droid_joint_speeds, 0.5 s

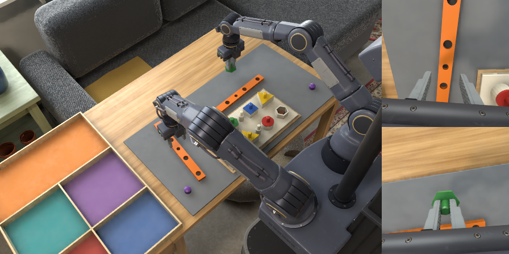R joints -10 64 -8 44 -14 75 14, 659 -155 75, 0 0 -100, -7 -100 0, 15. L joints 7 35 4 88 -26 58 5, 517 267 81, 0 0 -100, -11 -99 0, 50. Torso joints 430. Base. Camera -159 672 1233, 48 -34 -81, -65 -75 -7

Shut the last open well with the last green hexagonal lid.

[-0.16, -0.56, -0.03, 0.87, -0.05, -0.28, 0.12, 0.91, 0.00, 0.00, 0.00, 0.00, 0.00, 0.00, 0.00, 0.55, 0.000, 0.000, 0.000, 0.000]
